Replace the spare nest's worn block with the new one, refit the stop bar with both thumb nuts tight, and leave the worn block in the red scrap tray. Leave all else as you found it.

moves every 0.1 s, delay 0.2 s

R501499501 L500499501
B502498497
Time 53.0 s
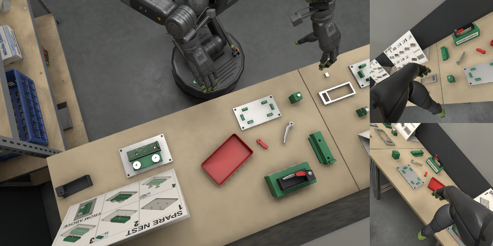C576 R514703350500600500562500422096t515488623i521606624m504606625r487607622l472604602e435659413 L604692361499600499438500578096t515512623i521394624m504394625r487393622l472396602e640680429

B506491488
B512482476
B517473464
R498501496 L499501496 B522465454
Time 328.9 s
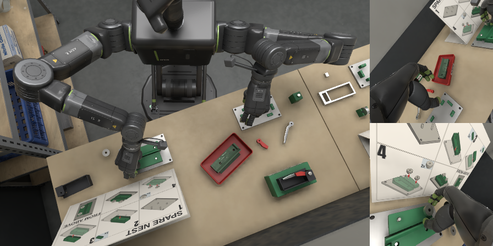C576 R453735272500600500471500404042t515518624i523575625m506575625r490540566l479539559e390662326 L548703315498600500510500600052t515487624i523420625m506419625r490459566l479461559e621683362

R499499500500456499500
R499499500500458499500
R499499500500461499500
R499499500500461499500
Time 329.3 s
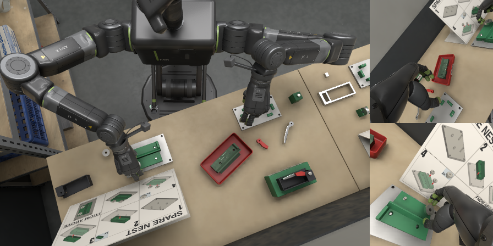C576 R452735273499600501537501407042t515518624i523575625m506575625r490540566l479539559e376670334 L548703315498600500510500600052t515487624i523420625m506419625r490459566l479461559e621683362

R499499500500460499500
R499499501500458499500
R499500501500456500500
R499500501500453500500
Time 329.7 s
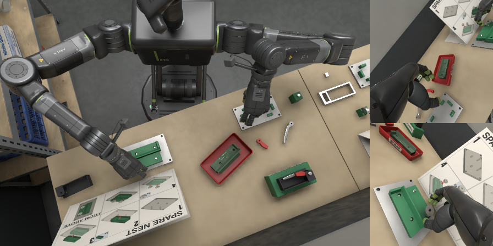C576 R451735273500600501584501446042t515518624i523575625m506575625r490540566l479539559e372681333 L548703315498600500510500600052t515487624i523420625m506419625r490459566l479461559e621683362

R500500501500450500500e523516473
R500499501500449500500
R501498501500449500500e535507470
R500499501500450500500
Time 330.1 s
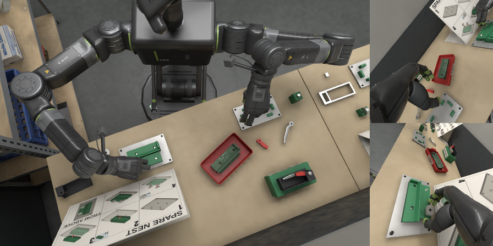C576 R450735272499600501600501501042t515518624i523575625m506575625r490540566l479539559e377688326 L548703315498600500510500600052t515487624i523420625m506419625r490459566l479461559e621683362

R500499501500449500500e543502473
R500499500500449500500
R501500501499454501500
R500503501499466501500
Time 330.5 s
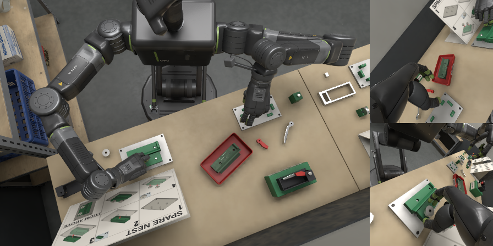C576 R451735272500600500575499566042t515518624i523575625m506575625r490540566l479539559e391690314 L548702315498600500510500600052t515487624i523420625m506419625r490459566l479461559e621684362

R499502501500479501500e519498493
R498501501500490501500
hold
Ri501500500
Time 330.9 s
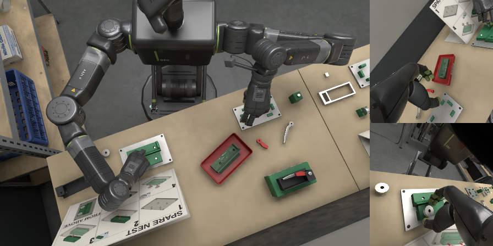C576 R451735271501600501535499594042t515518624i523575625m506575625r490540566l479539559e403691309 L548703315498600500510500600052t515487624i523420625m506419625r490459566l479461559e621683362

R499500500
hold
Rt500502500i500498500m500498500
Rt500505500i500495500m500495500
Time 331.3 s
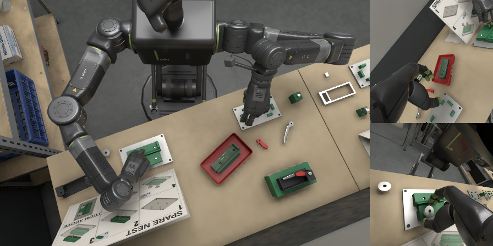C576 R451735271500600501532499595042t515518624i524575625m506575625r490540566l479539559e404690309 L548703315498600500510500600052t515487624i523420625m506419625r490459566l479461559e621683362

hold
Rt500504500i500495500m500495500
Rt500503500i500495500m500495500
Rt500503500i500495500m500495500
